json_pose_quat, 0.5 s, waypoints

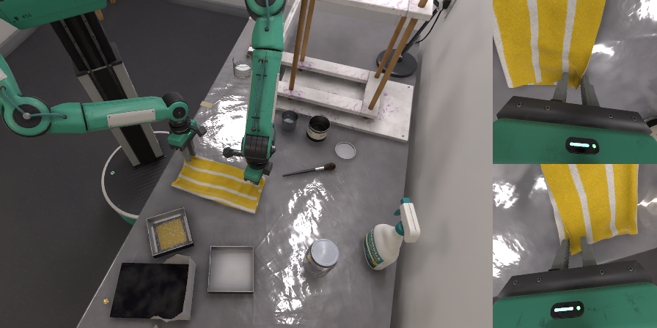R 409 186 23, 25 -2 -97, 65 -74 18, 21. L 595 359 26, -4 5 -100, -67 74 6, 23. Camera 1034 119 948, -47 21 -86, 43 90 -1
{"right": {"position": [0.409, 0.186, 0.023], "rotation": [0.055, 0.925, 0.357, 0.113], "gripper": 0.021}, "left": {"position": [0.595, 0.359, 0.026], "rotation": [0.010, 0.359, -0.933, -0.030], "gripper": 0.023}}

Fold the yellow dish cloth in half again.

{"right": {"position": [0.399, 0.197, 0.027], "rotation": [0.055, 0.926, 0.357, 0.112], "gripper": 0.024}, "left": {"position": [0.581, 0.373, 0.021], "rotation": [0.010, 0.358, -0.933, -0.029], "gripper": 0.024}}
